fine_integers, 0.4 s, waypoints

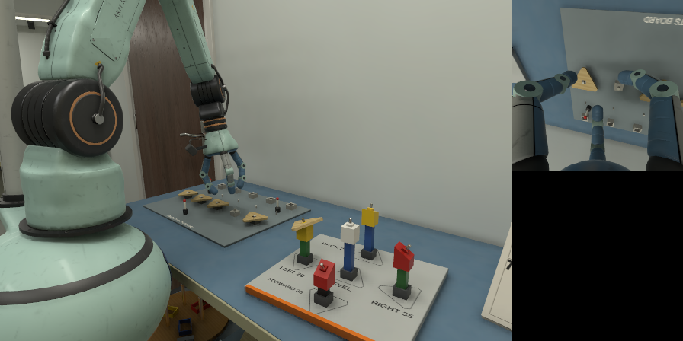R 359 77 107, 3 -20 -98, 45 88 -16, 62, tips 0 -39 146, 34 20 147, -34 20 147. Base. Camera -153 -591 348, 66 72 -23, 73 -68 -4
35914,7692,10712,7004,29729,-2867,6222,0,-3906,14648,3398,1954,14658,-3381,1956,14685,0,0,0

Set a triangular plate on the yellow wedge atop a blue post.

37932,22542,9252,7736,30085,-1225,6213,0,-3851,14644,3415,1916,14664,-3456,1902,14685,2,3,0
